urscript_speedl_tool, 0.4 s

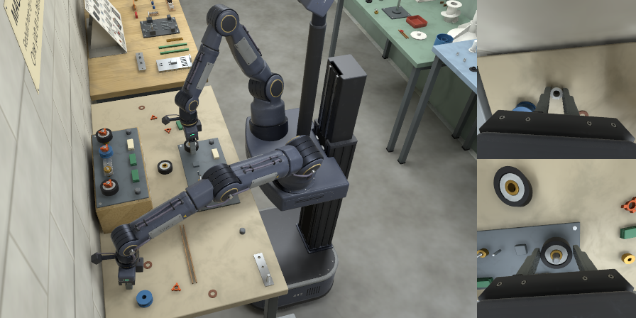R -187 1262 1313, 0 100 0, -26 0 97, 65. L -340 1289 726, -12 99 -1, -9 0 100, 23. Camera 1304, 0 71 70, 100 0 0

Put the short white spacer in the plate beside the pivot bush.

speedl(in_tool([0.011, -0.021, -0.134, 0.00, 0.00, 0.00]), a=5) # right
rq_move(103) # right
speedl(in_tool([-0.055, 0.064, -0.101, 0.00, 0.00, 0.00]), a=5) # left
rq_move(254) # left
